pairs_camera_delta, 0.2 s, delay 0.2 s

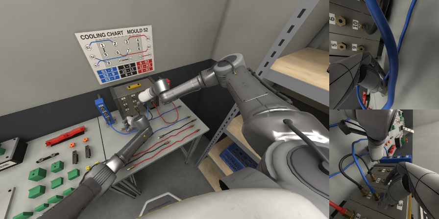R -152 -64 810, -24 6 97, -88 40 -24, 12, tips 16 31 122, 18 71 124, 7 47 80, -11 43 71. L -291 144 833, -61 68 41, 37 69 -62, 0, tips 18 -39 122, 19 -61 123, 7 -47 77, -11 -43 69. Base. Camera 712, 0 -69 -73

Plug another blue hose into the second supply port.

R: position x=+0 y=+0 z=+0 grip=+1 thumb thumb_x=+0 thumb_y=+0 thumb_z=+0 index index_x=+0 index_y=+0 index_z=+0 middle middle_x=+0 middle_y=+0 middle_z=+0 ring ring_x=+0 ring_y=+1 ring_z=+0 | L: position x=+0 y=-5 z=-6 grip=+1 thumb thumb_x=+0 thumb_y=-5 thumb_z=-1 index index_x=+0 index_y=+4 index_z=-1 middle middle_x=+0 middle_y=+0 middle_z=-4 ring ring_x=+0 ring_y=+0 ring_z=-5 | base forward=+0 left=+0 turn_left=+0.0
